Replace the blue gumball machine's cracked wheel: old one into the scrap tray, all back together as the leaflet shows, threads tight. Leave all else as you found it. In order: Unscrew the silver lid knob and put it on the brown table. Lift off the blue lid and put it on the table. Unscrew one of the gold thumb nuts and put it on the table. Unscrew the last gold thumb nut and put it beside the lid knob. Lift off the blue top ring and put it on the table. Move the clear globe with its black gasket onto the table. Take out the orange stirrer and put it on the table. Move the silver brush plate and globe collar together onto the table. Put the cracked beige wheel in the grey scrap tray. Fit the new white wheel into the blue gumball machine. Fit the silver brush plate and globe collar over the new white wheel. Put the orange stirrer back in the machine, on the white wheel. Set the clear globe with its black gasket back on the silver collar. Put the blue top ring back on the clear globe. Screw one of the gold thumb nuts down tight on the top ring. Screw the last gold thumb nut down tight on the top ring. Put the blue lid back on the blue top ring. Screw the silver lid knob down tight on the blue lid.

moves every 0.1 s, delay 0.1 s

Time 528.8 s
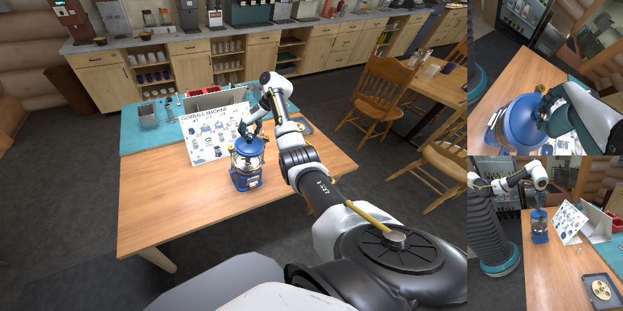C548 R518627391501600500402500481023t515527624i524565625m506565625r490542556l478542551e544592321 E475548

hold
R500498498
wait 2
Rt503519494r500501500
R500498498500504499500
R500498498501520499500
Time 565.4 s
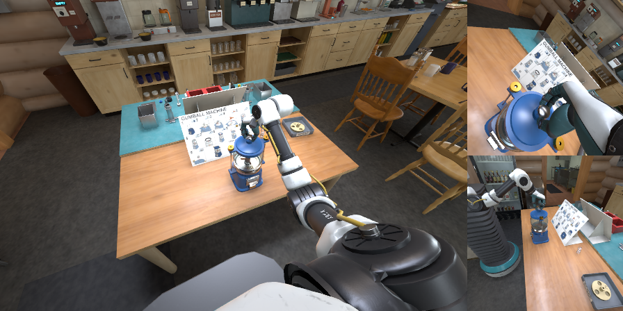C548 R518629391500600499441501581022t514529624i524567625m506566624r491540559l479540554e551612304 E475548

R499499499500559499500t504514496l500501498
R499498499500559499500r500501499
R499498499500557499500t504518495i498489497m500493498r500501499
R499498499500546499500t504521494i498488497m500492498l500501499
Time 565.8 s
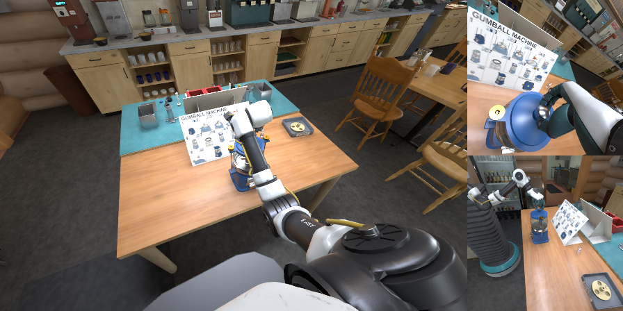C547 R518629391499600500515500599023t515528624i524567625m506566624r490541557l478541552e534618298 E475548

R499498499500531499500t504523492i498487496m500492497r500501499
R499498499500516499500r500501499
Rt504521493i498489496m500493497
R499498499499502499500t504519494i498489497m500494498r499501499
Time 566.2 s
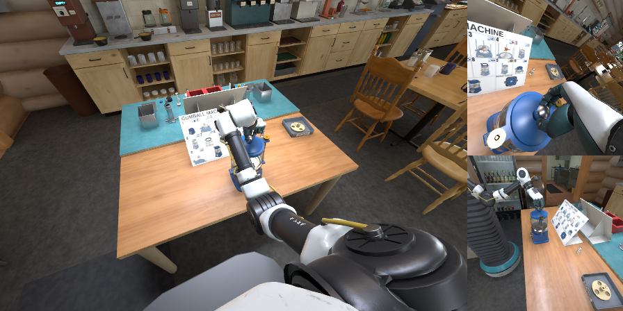C547 R519630391499600501551499586022t515528624i524566625m506565624r490542556l478542551e523616299 E475548

hold
Rt504516495i499491497m500495498
R499498499500499500500t502509498i499495499m500498499
Rt500501500i500499500m500499500
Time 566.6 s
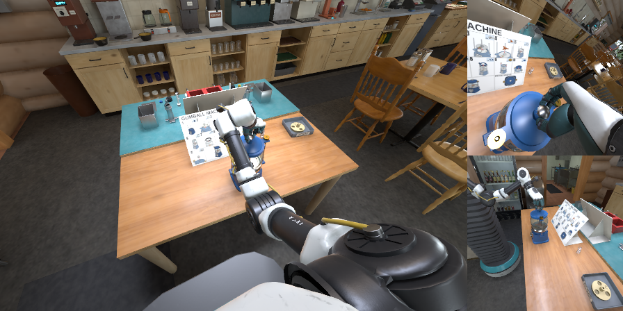C547 R518629391500600500552500586023t515528624i524566625m506565624r490543556l478542551e523615299 E475548

R500498499500488500500t500498500i500502500m500502500r501500500
R499499499500468500500t500496500i500504500m500504500
R500499498500449500500t500494500i500506500m500507500r500499502l500499501
R500498498500441500500t500494500m500507500r500499504l500499502
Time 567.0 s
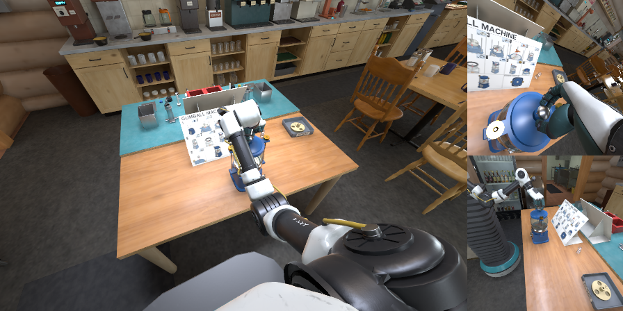C547 R518630391500600500527500596030t515525624i524569625m506568625r490543556l478542551e526617298 E475548

R501497498500439500500t500496500m500504501r500497505l501498506
R500498498500439500500r500499506l501499503
R499498498499439500500l501498504
R498498499499439501500r500500502l501498503
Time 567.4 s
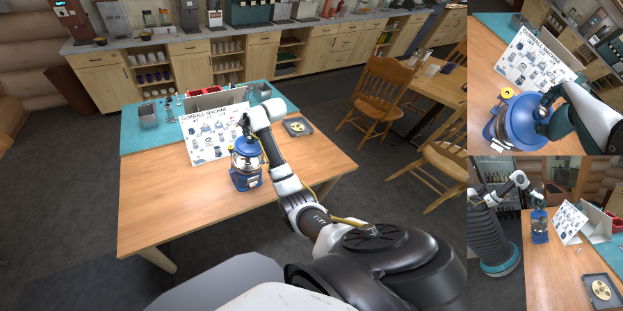C547 R518630391502600500449501586039t515520624i524573625m506574625r490540562l479540555e545616301 E475548

R499497499499446501500r500500502
R499498499500459501500r500500502l500500502
R499498499500475501500
R499498498500489501500r500500502
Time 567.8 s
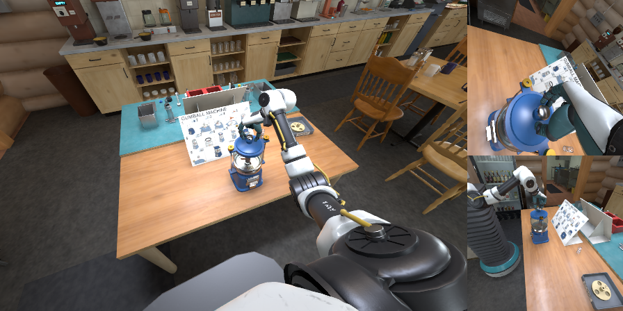C548 R518630391502600500407501538039t515520624i524573625m506574625r490540565l479539558e553607309 E475548

Rl500500501
hold
hold
hold
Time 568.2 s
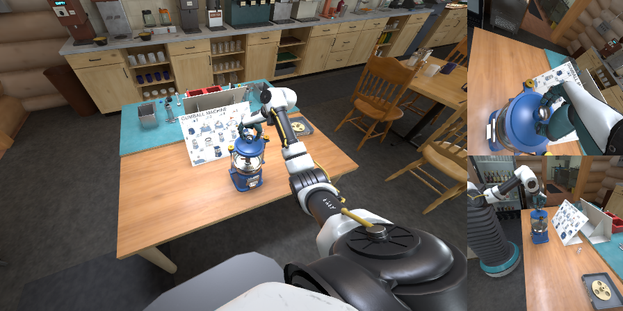C548 R518630391501600500406501533039t515520624i524573625m506574625r490540566l479539560e552605311 E475548

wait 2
R500498499
hold
R500498499
R499498499
hold
Rt500504500i500495500m500495500
Rt500511500
R500498498500501500500i500494500m500495500
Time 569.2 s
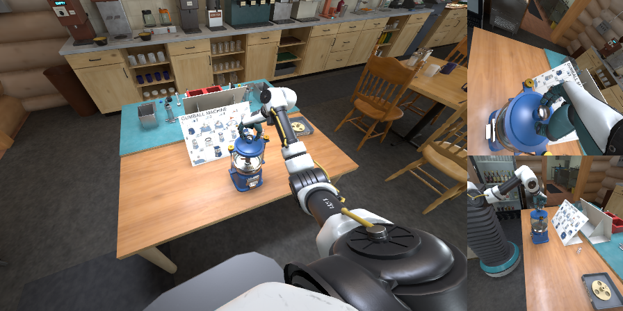C548 R518630391501600500406501533038t515520624i524573626m506573626r490540566l479539560e552605311 E475548

R500498498500502500500t500504500i500494500m500495500
Rt500498500i500494500m500495500
R499498499500502500500t501506499i499496499m500497499r500500499l500500499
R499498499500502500500t502515496i499494498m500495497r500500497l501501498
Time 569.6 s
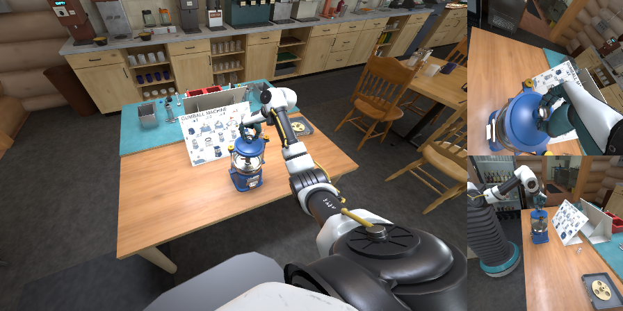C548 R518630391501600500406501535027t515526625i524567626m506567626r490540566l479539560e553605311 E475548

R500498498500502500500t502522493i498492497m500493496l501501497
R500498498500504500500r500500497
R499498498500521500500t502520494i498490497m500491497r500500497l501500498
R499498499501542499500i498489497l500500498
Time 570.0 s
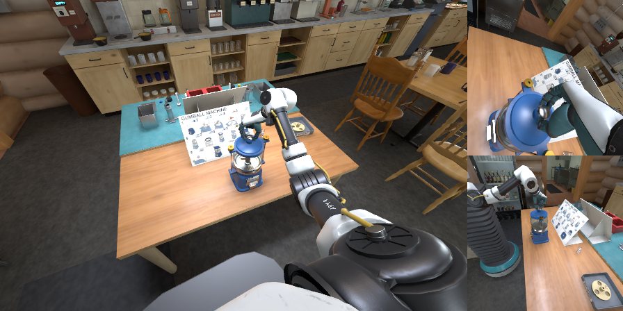C548 R518630391501600499407501538023t515529624i524567625m506567625r490540563l479540557e553606310 E475548

R499498499501556500500t503517495i499490497m500492497r500500497l500500498
R499498499501558500500t503519494i498489497m500491497r500500497l500500498
R499497499501547500500l500501498
R499497499501533499500i498489497r500501497l500501498
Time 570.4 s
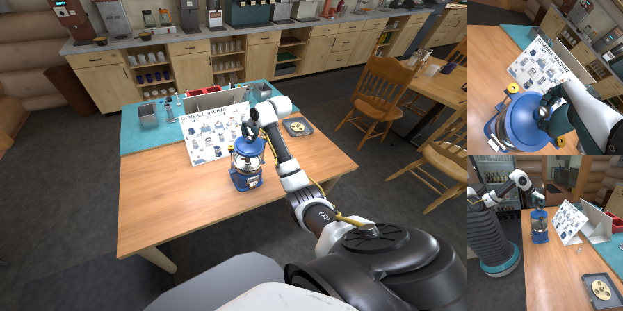C547 R518630391500600500448500585023t514528624i524567625m506566625r491540560l479540554e549615302 E475548

R499497499500517499500l500501498
hold
R500497499500501500500r499501499l500501499
Rt503514496i499492498m500495498r499501499l500501499
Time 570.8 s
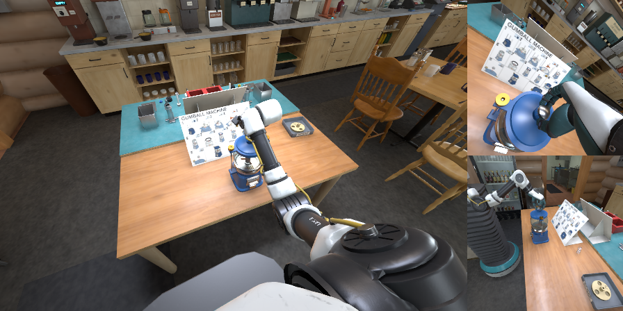C548 R519630391500600500476500597023t514528624i524567625m506566625r491541557l479541552e542617299 E475548

hold
R499497499500506499500r500501499
R499498500500522500500i498492498
R498498500500536500500r500501499
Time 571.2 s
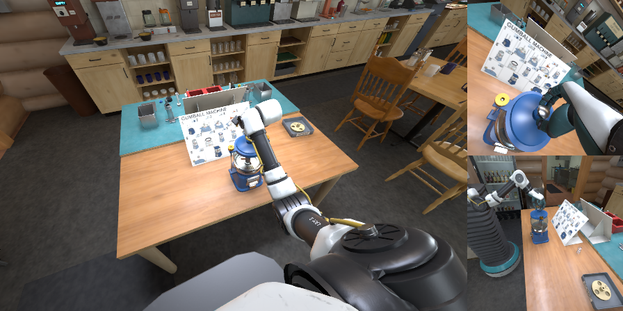C548 R518630391500600500478500598024t515528624i525567625m506566625r490542556l478542551e541618299 E475548

R498498499500543500500t503517496i498492498m500494499
R498498499500540499500t504519495i498491498m500494498
R499498499501531499500t505521494i498490497m499492497
R499498499501519499500
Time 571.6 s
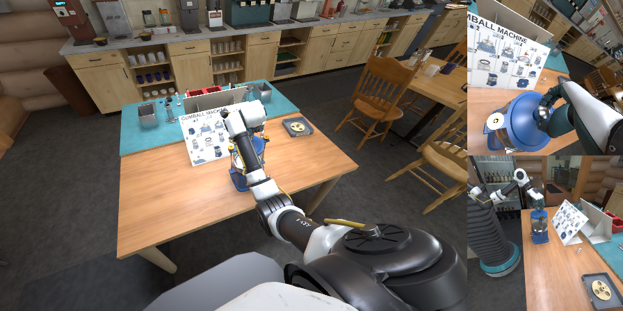C547 R518630391500600500528501596023t514528624i524567625m506566625r490543556l478542551e528617298 E475548

R500498499500509500500
Rm500493498
hold
hold
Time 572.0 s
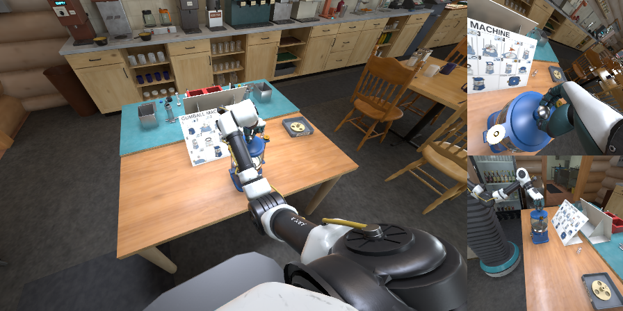C547 R518630391500600500544500590023t514528624i524566625m505565625r490543556l478542551e524616299 E475548

R500498500500517500500
R500499500500533500500
R499498500500543499500
R500498500500543499500
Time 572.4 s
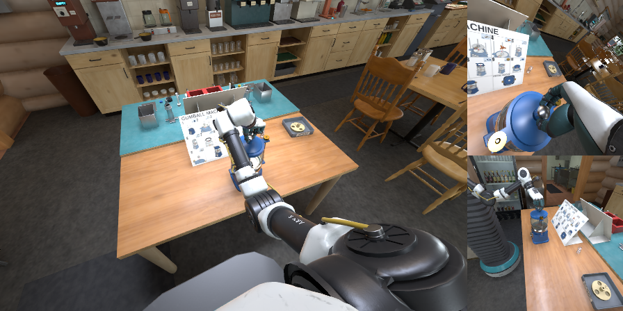C547 R518630392499600500561501580023t514528624i524566625m506565625r490543556l478542551e521614301 E475548

R500498500501534499500
R501498499501524500500t509520494
R501498499500512500500
hold
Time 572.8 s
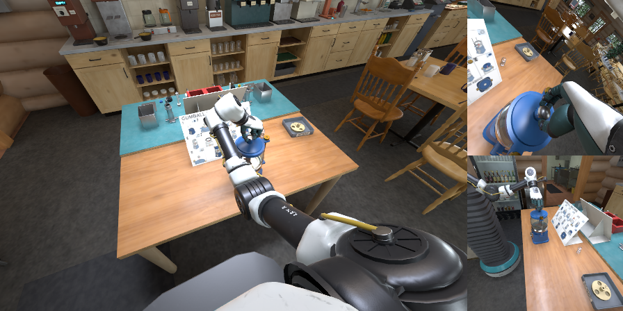C547 R519630392500600501589500545022t510528624i524565625m506565625r490543556l478542551e515607306 E475548

Rt512520494m500493497
hold
hold
Rt506511498i499495499m500497499
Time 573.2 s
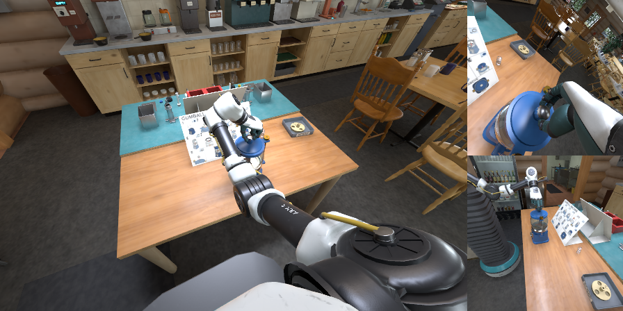C547 R519630392500600500591500541022t511528624i524565625m506565625r490543556l478542551e514606307 E475548

R500498500500496500500t499500500i500499500m500500501
R500498500500477500500t500498500i500502500m500502500
R500499500500456500500t500496500i500504500m500504500
R500499498500449500500t502493500i500508500m500508500r500499502l500499501
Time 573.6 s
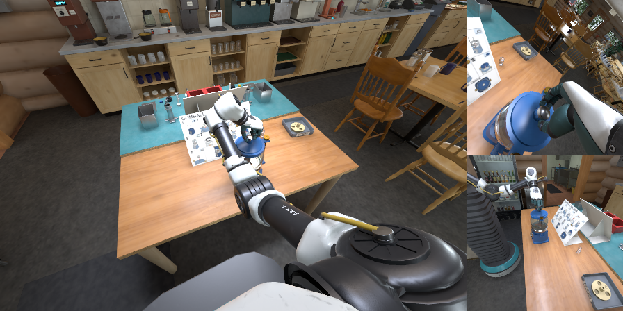C547 R518630392500600500586500550025t509526624i524566625m506566626r490543556l478542551e515608305 E475548

R500498497500456500500t503494500i500506500m500508500r500498506l500500503
R500498498501474500500t504495500m500505500r500499504l500499503
R499498498501489500500t503499500m500501500r500499503l501498506
Rt502501500r500499505
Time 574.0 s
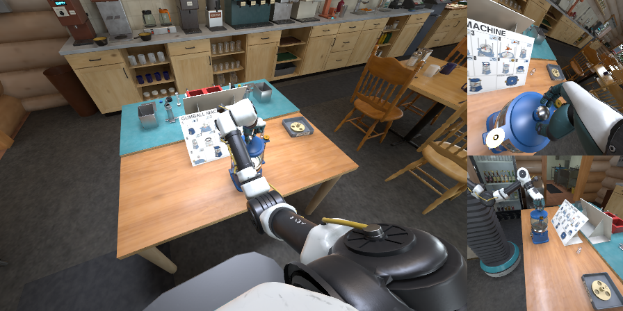C547 R518630392500600500546500589040t513519624i524573625m506574625r490541560l478541553e524616299 E475548

Rl500500503
R499499499r500500504l500500502
Rt501511500i500490500m500490500r500500502l500500502
R500498499500501500500t501505499i500499500m500497499
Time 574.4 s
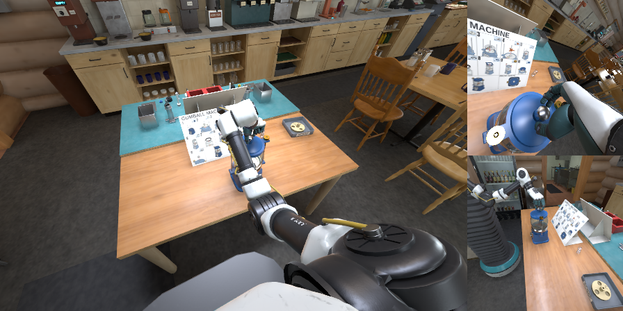C548 R518630392500600500544500590039t515520624i524573625m506574625r490540565l478540558e524616299 E475548

R500498498500502500500t500503500i500497500m500496500r500500501
Rt500501500i499500500m500499500
R500498499500502500500t500509498i499494499m500495499r500500499l501500499
R500498499t501517496i499491498m500491497r500500497l501500497
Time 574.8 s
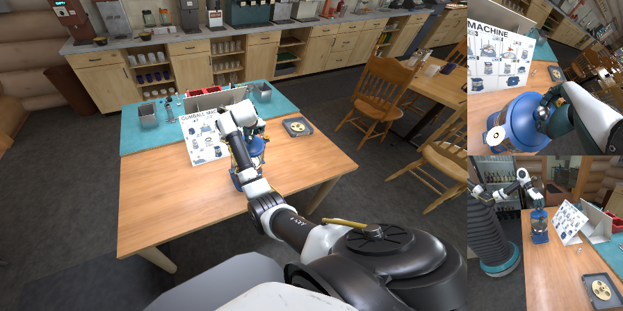C547 R518630392500600500546500589030t515524624i524569625m506568625r490540566l478539560e524616299 E475548

R499498499500502500500t502521495i499491498m500491497
R499498499500502500500r500500497
R500498499500514500500t501519494i499492498m500492497r500500497l501500498
R500498499500535500500l501500498
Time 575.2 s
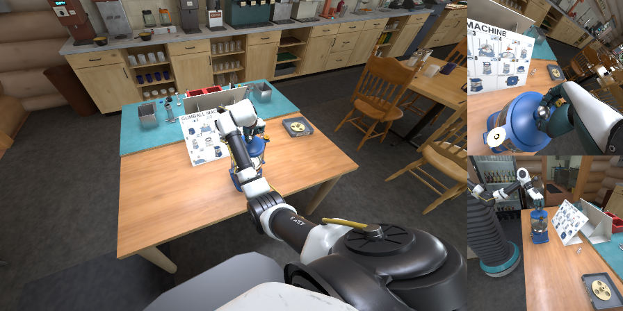C547 R518630392500600500548500588024t515527624i523565625m506565625r490540563l479539557e523616299 E475548

R500499499500554500500t502519494r500500497l500500498
R500498498500562499500t505519495m499491497r500500497l500500498
R500498497500556499500
R501498496500542499500t510518495m499488496r500501497l500501498
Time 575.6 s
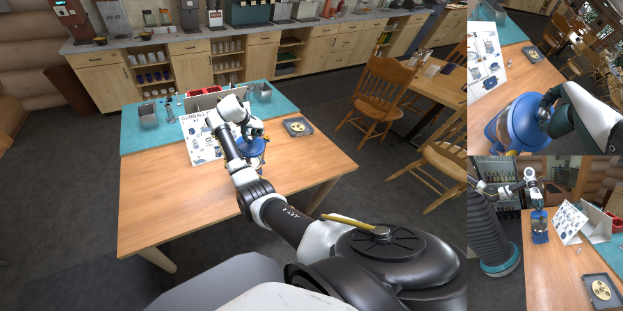C548 R518630392499600500589500546023t510528623i524563624m507567625r490540560l479540554e515607306 E475548

R501498496500526500500
R501497496t514517495l500501498
hold
Rt513518495i498492498m499492497r499501499l500501499
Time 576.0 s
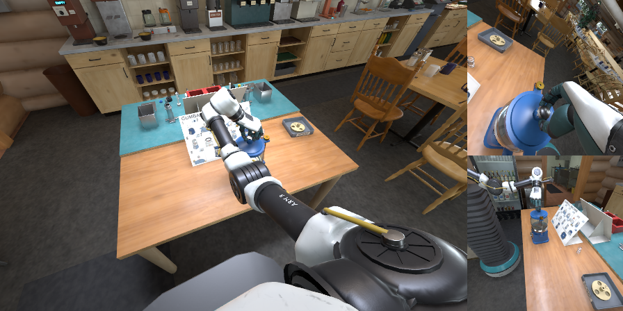C548 R518630391500600500600500507022t510528623i524565625m507565625r491541557l479541552e511598312 E475548

hold
Rt510514496i498494498m499494497
R500498500500501500500t503505499i500498499m500498499r501500500
R499498500500500500500t500499500i500501500m501501500r501499501l500499500
R499496500501494500500t500497500i500503500m501503500
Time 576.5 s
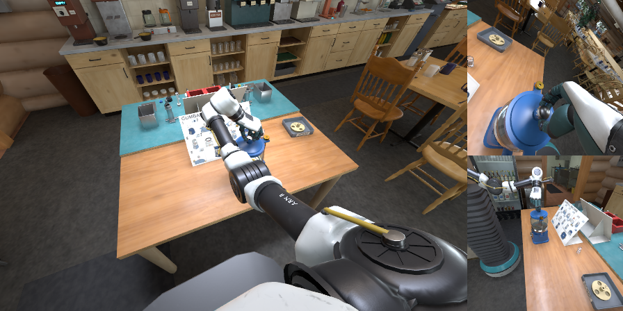C547 R519630391501600500600499507022t510527623i524565625m506564625r490541556l478542551e511597313 E475548

R499493499501486500500t501495500i500505500m500505500
R500490499500478500500t504490500i500511500m500511500r499500503l501499504
R500486498500473500500t505490500i500508500r500499504l501499503
R502480499500471500500t504495501r499500507l501499506
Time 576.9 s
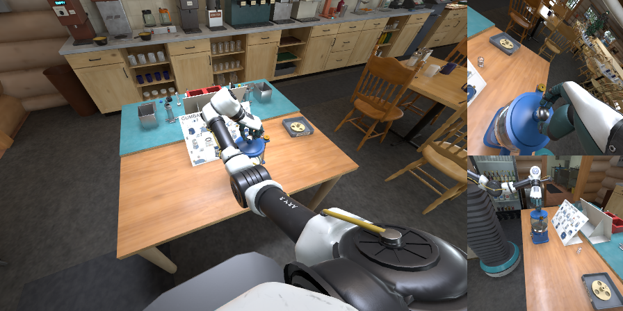C548 R518628391500600500597499523034t510522624i524571625m507570625r491540558l478540552e512601310 E475548

R505475499500471500500m500501500r500500505
R517474503500472500500
R530478505500473500500t501501500r500500502l500500502
R542480508500472500500i500501501r500500502l500500502
